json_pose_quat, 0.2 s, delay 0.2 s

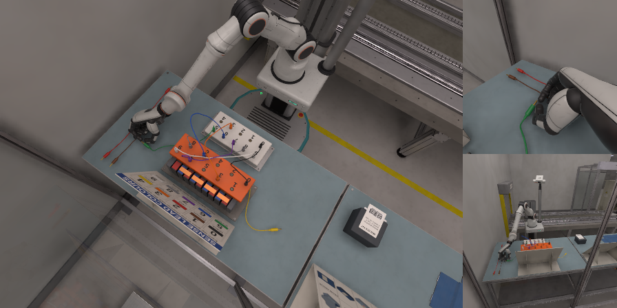R 732 -381 -1, 52 13 -84, 23 -97 -1, 0, tips 24 53 154, 26 81 157, 9 62 106, -14 57 94, -30 56 85. Base. Camera 943 160 1113, -32 -14 -94, -53 85 5
{"arm": {"position": [0.732, -0.381, -0.001], "rotation": [0.036, -0.954, -0.109, -0.279], "gripper": 0.000, "thumb": [0.024, 0.053, 0.154], "index": [0.026, 0.081, 0.157], "middle": [0.009, 0.062, 0.106], "ring": [-0.014, 0.057, 0.094], "little": [-0.030, 0.056, 0.085]}, "base": [0.000, 0.000, 0.000]}

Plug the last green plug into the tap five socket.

{"arm": {"position": [0.759, -0.382, -0.002], "rotation": [0.034, -0.953, -0.108, -0.279], "thumb": [0.024, 0.053, 0.155], "ring": [-0.014, 0.057, 0.093], "little": [-0.029, 0.056, 0.085]}}
